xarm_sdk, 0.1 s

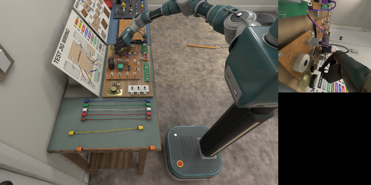R 570 -485 838, 84 7 -54, -2 100 9, 4, tips 10 32 124, 16 57 126, 6 44 65, -10 43 57, -21 41 52. Base. Camera 455 369 1550, -3 -57 -82, -100 3 1
arm.set_servo_cartesian([569.9, -485.4, 838.4, 170.6, 56.7, 173.3])
arm.set_gripper_position(36)
arm.move_thumb(9.9, 31.8, 124.0)
arm.move_index(16.3, 57.4, 125.9)
arm.move_middle(6.4, 44.2, 64.9)
arm.move_ring(-9.7, 42.5, 57.5)
arm.move_little(-21.3, 40.9, 52.2)
base.move(0.0, 0.0, 0.0)

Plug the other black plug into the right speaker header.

arm.set_gripper_position(0)
arm.move_thumb(12.9, 39.8, 123.0)
arm.move_index(17.5, 49.6, 122.6)
arm.move_middle(6.4, 44.0, 64.7)
arm.move_ring(-9.7, 42.5, 58.4)
arm.move_little(-21.4, 41.0, 53.2)
base.move(0.0, 0.1, 0.0)
